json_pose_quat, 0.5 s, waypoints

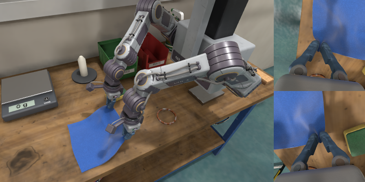R 465 -20 81, 15 1 -99, 1 -100 -1, 3. L 463 145 82, 15 0 -99, 1 -100 0, 2. Base. Camera 628 479 668, -36 -62 -69, -89 46 5
{"right": {"position": [0.465, -0.020, 0.081], "rotation": [0.003, -0.997, -0.006, -0.074], "gripper": 0.003}, "left": {"position": [0.463, 0.145, 0.082], "rotation": [0.001, -0.997, -0.006, -0.074], "gripper": 0.002}, "base": [0.000, 0.000, 0.000]}

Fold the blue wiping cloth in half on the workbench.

{"right": {"position": [0.415, -0.020, 0.191], "rotation": [0.002, -0.998, -0.002, -0.069], "gripper": 0.004}, "left": {"position": [0.415, 0.145, 0.191], "rotation": [0.001, -0.998, -0.002, -0.069], "gripper": 0.001}}
